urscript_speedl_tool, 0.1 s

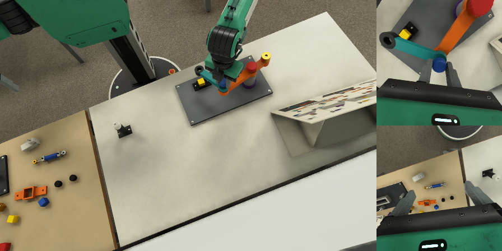R -699 571 350, 0 100 0, 97 0 23, 110. L 21 728 421, 0 100 -1, 85 0 -53, 29. Camera 891, -13 93 34, 99 14 0

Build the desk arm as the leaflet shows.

speedl(in_tool([0.000, 0.000, 0.000, 0.00, 0.00, 0.00]), a=5) # right
rq_move(0) # right
speedl(in_tool([-0.002, 0.000, 0.014, 0.00, 0.00, 0.00]), a=5) # left
rq_move(255) # left
